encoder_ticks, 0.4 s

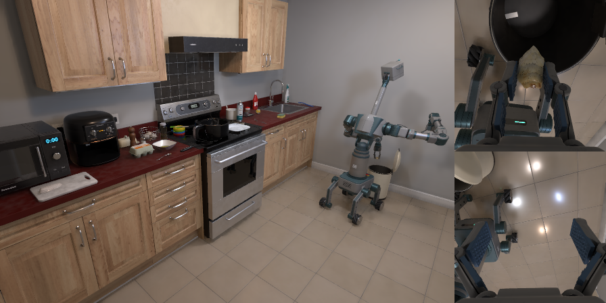R joints 94 69 -49 111 93 -115 41, 477 -384 826, 0 0 -100, 0 -100 0, 96. L joints 69 27 -80 104 52 -83 90, 460 39 485, 4 -10 -99, 27 -96 11, 32. Torso joints 110. Base. Camera -2567 -1274 1649, 54 76 -36, 82 -58 0
3113,2834,1488,3312,3109,736,2511,96,2836,2350,1142,3229,2638,1102,3072,32,110,0,0,2048

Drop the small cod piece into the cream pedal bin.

3113,2834,1488,3312,3109,736,2510,96,2777,2299,1135,3103,2577,1194,3071,31,110,0,0,2048
